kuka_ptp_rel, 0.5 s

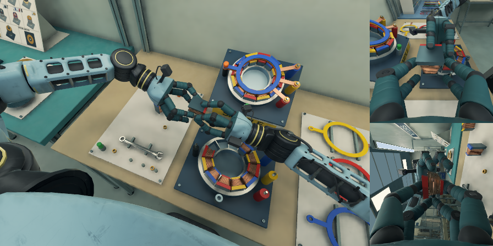R joints 47 40 -78 105 -10 27 -116, 400 91 1060, 2 100 8, 0 8 -100, 26, tips 19 -19 130, 19 23 131, -19 6 130, -19 -3 130. L joints 67 74 -84 111 146 -50 5, 418 129 1046, -1 -91 -42, -100 1 0, 44, tips 18 30 131, 19 -30 131, -19 -29 131, -19 29 131. Torso joints 758. Base. Camera 120 28 1446, 51 21 -83, 38 -93 0

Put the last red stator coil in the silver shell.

R: PTP_REL {A1 -0.08, A2 0.04, A3 0.02, A4 0.05, A5 -0.01, A6 0.00, A7 -0.05}
R: GRIP(11.2)
L: PTP_REL {A1 -0.31, A2 3.05, A3 1.40, A4 -1.63, A5 2.00, A6 -4.42, A7 -2.20}
L: GRIP(43.5)
